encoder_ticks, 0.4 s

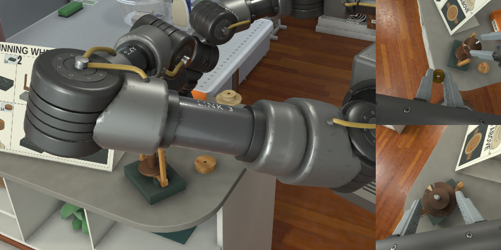R joints 90 -7 -97 68 -53 -8 -72, 610 164 175, 31 44 -84, 82 -57 0, 62. L joints 124 54 -117 136 -67 -15 161, 495 309 280, 52 -8 -85, -15 -99 0, 20. Torso joints 705. Camera -179 813 898, 59 -57 -58, -72 -70 -4
3070,1965,946,2816,1450,1951,1229,62,3463,2659,722,3596,1286,1879,3874,20,705

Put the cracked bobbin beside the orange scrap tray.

3055,1949,935,2783,1467,1953,1212,62,3463,2659,722,3596,1286,1879,3875,0,705
